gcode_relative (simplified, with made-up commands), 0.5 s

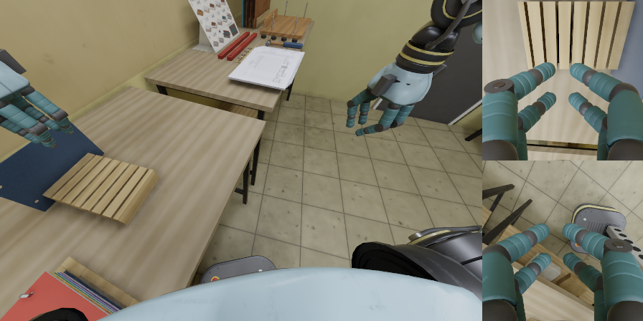R 357 -349 191, 0 0 -100, -99 -17 0, 12, tips 18 -21 131, 19 8 131, -19 8 131, -19 -21 131. L 410 306 232, -1 -1 -100, 44 90 -1, 14, tips 18 15 131, 19 -15 131, -19 -15 131, -19 15 131. Base. Camera 125 -13 446, 59 -10 -80, -18 -98 0

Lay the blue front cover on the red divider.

T1 G91 G1 X0.3 Y0.3 Z0.0 A0.0 B0.0 C0.0 S12.6
T2 G91 G1 X68.9 Y79.3 Z-12.8 A0.0 B0.0 C0.0 S13.9
